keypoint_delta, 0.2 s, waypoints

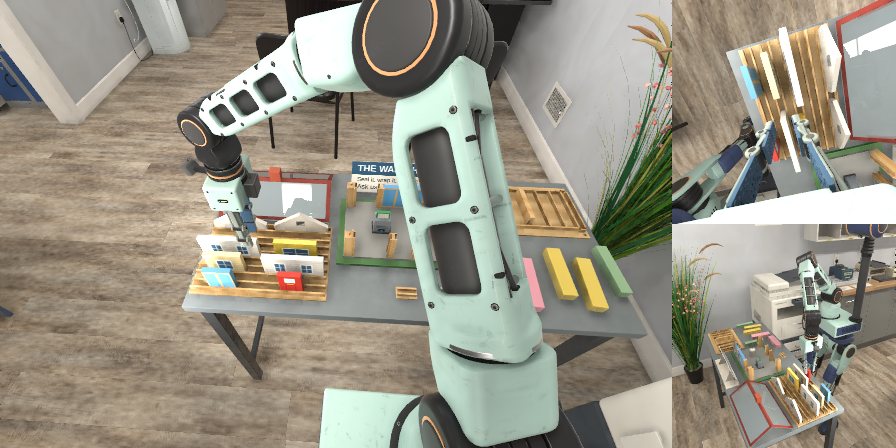R -195 566 432, 0 100 0, 7 0 100, 30. Base. Camera 730, 0 78 63, 100 0 0

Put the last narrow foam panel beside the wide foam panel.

R457502477498500500498500500 B500500500
